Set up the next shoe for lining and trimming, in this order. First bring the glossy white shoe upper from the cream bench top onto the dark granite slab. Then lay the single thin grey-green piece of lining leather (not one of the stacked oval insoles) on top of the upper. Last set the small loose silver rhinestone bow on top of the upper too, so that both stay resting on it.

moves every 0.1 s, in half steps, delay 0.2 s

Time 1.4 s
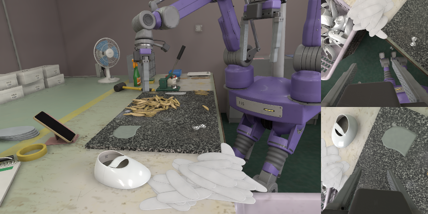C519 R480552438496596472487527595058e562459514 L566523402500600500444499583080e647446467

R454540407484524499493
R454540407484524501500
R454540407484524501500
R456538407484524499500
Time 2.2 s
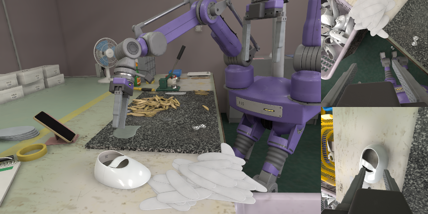C519 R462569400485588455519547586040e546481495 L567523402500600500444500583080e647446467

R477534455484524501500
R486522475488518501500 L500500500
R495508490494508500500
R498502500
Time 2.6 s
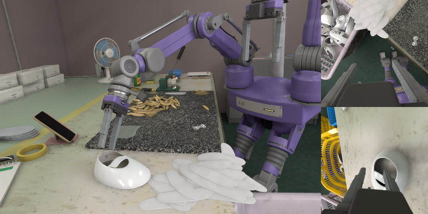C519 R455577387476583449534556576040e542494488 L567523402500600500444500583080e647446467

R500500502
hold
R498510494
R493526486502500498500
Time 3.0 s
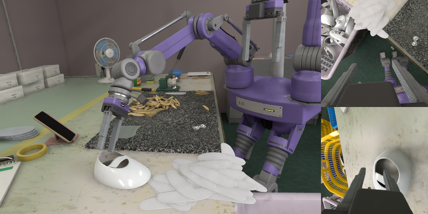C519 R455578387475582448535557574040e542495487 L567523402500600500444500583080e647446467

R491536479504500498500
R488542475504500498500
R490540475504500498500
R493534478504500498500
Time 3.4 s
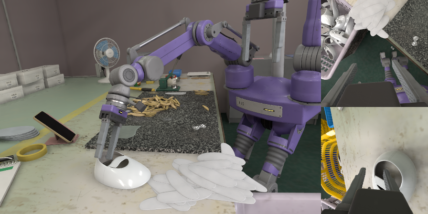C519 R453584383476583450536556575040e540502485 L566523402500600500444500583080e647446467

R495522486504500500500
hold
R500502500
R500500502500500500460
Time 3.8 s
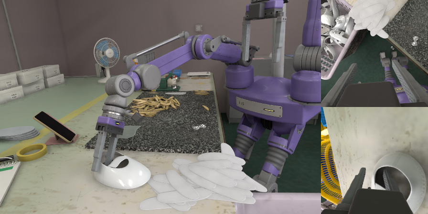C519 R452590379477585452537553577040e538515481 L566523402500600500444500583080e647446467

R500500500
hold
hold
hold
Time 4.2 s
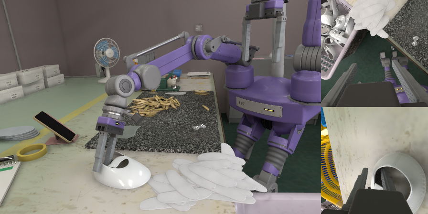C519 R452590379477585452537553577023e538516481 L567523402500600500444500583080e647446467

hold
hold
hold
R500482500
R500464502
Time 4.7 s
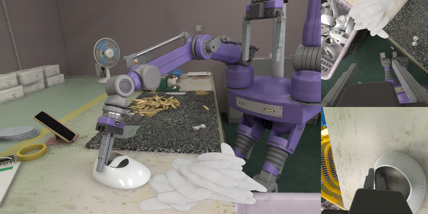C519 R452590379477585452537553577003e538516481 L567523402500600500444500583080e647446467

R505450510
R509446517
R509456521
R507470518
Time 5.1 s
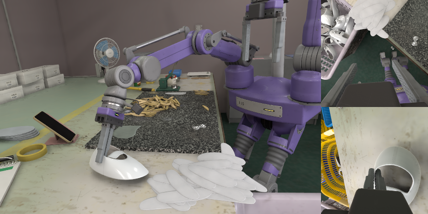C519 R453582381477585452536553577003e539510482 L566523402500600500444500583080e647446467

R505484510
hold
hold
hold
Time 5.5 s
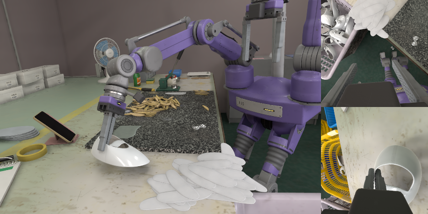C519 R454576384477585452536553577003e541501485 L567523402500600500444500583080e647446467

hold
hold
hold
R509500523502498498500
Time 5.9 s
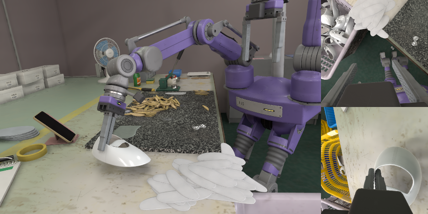C519 R454576384477585452536553577003e541501485 L567523402500600500444500583080e647446467

R521500551504496498500
R533498576506496498500
R540496592508498498500
R542496600508498496500
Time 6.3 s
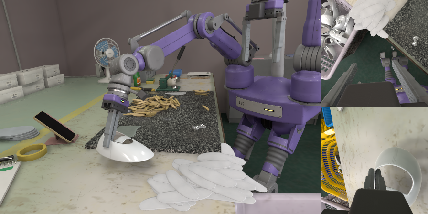C519 R458576393479586454535551578003e543490490 L566523402500600500444500583080e647446467

R544498601508496496500
R544498601508496496500
R544496601508498498500
R544496603508498498500
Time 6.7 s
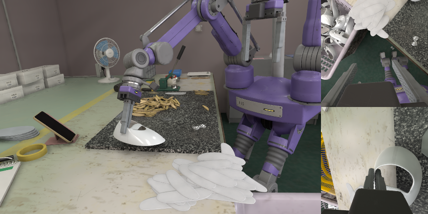C519 R466576412481588457535547581003e548477498 L566523402500600500444500583080e647446467

R544498601508496496500
R542498602508496496500
R542498602508496496500
R544498601
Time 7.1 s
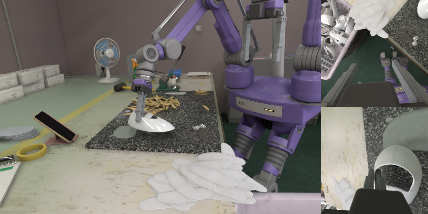C519 R476575435484590461534543584003e555465508 L567523402500600500444500583080e647446467

R542500598506498498500
R533512580508498498500
R524526557508498498500
R514536533504498498500
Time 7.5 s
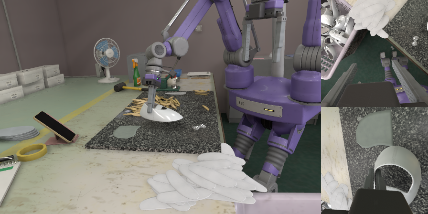C519 R485575456486592464533539586003e563457518 L567523402500600500444500583080e647446467

R507540520
R502540508
R502536502
R500522500
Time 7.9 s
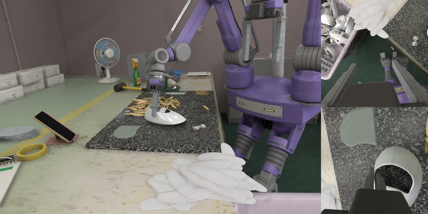C519 R488584463487593466532537587003e560459518 L566523402500600500444500583080e647446467

hold
hold
R500502500502500500500
R500502498502500500527
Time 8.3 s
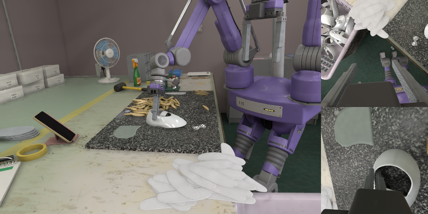C519 R488586463487593465532537587003e558460517 L567523402500600500444500583080e647446467

R500502498
hold
hold
hold
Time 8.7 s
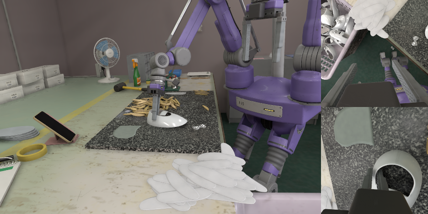C519 R488587463487593466532536587024e558460517 L567523402500600500444500583080e647446467

R500500500
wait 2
R502480508
R505458516
R507440520
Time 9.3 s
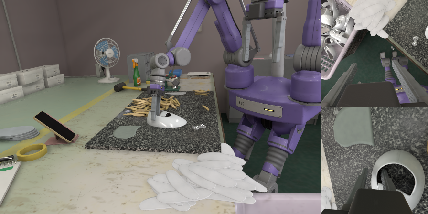C519 R488585464487593466532536587030e559459518 L566523402500600500444500583080e647446467

R501434520500500500509
R474450500506496498500
R443472477514494495517
R423490461518492495500
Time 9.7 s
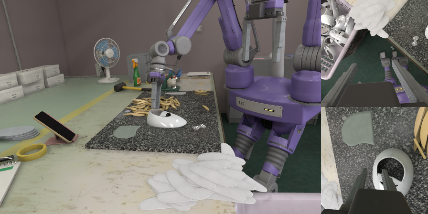C519 R487572467488594468532534588039e566454522 L567523402500600500444500583080e647446467

R417500455518490495510
R417504455520490495500
R421506457520492497510
R429522460518492497500
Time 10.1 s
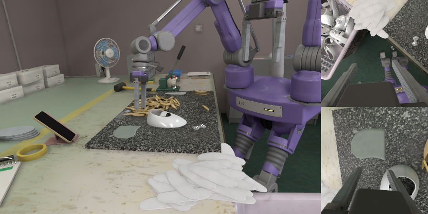C519 R472571459494598479527522594060e557461516 L566523402500600500444500583080e647446467

R442538469518490495510
R465542484520490495500
R486536497518492497500
R498520500510494499500 L502500500
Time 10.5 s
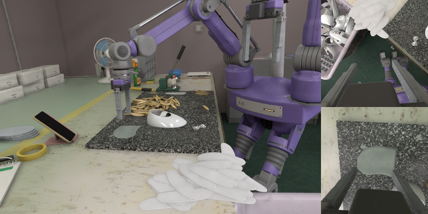C519 R457578451499600495520505598080e541479504 L566523402500600500444500583080e647446467

R502506500504498500500
hold
hold
R500524500
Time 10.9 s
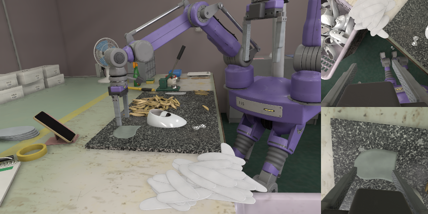C519 R457581451500600500518500598080e539482503 L567523402500600500444500583080e647446467

R502546502500502500500
R502548502500504500500
R502540502
R502532502
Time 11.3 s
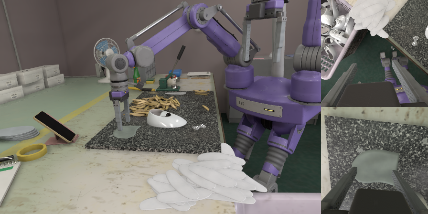C519 R457588451500600500520500598080e538485502 L567523402500600500444500583080e647446467

R500524500
R500512500
hold
hold
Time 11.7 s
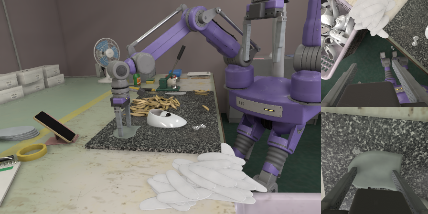C519 R458592452500600500520500598080e537487501 L567523402500600500444500583080e647446467

R498510500500500500490
R498510500500500500490
R500510500498500500490
R500510500500500500490
R498510498500500500490
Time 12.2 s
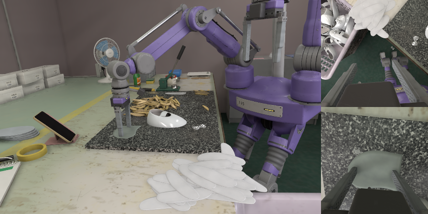C519 R458592452500600500520500598071e537487501 L567523402500600500444500583080e647446467

R498510496498500500490
R498510498500500500490
R498510498500500500490
R500510498498500500490
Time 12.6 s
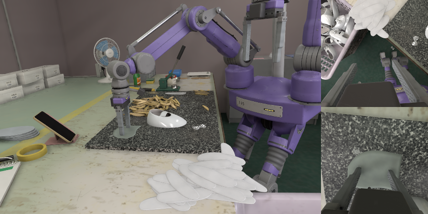C519 R458592452500600500520500598061e537487501 L567523402500600500444500583080e647446467

R500510498498500500490
R500510498500500500490
R500510496500500500490
R498510496498500500490
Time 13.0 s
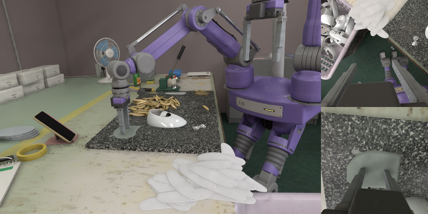C519 R458592452500600500520500598042e537487501 L567523402500600500444500583080e647446467

R498510498498500500490
R498510498500500500490
R498510498500500500490
R500510496498498500492
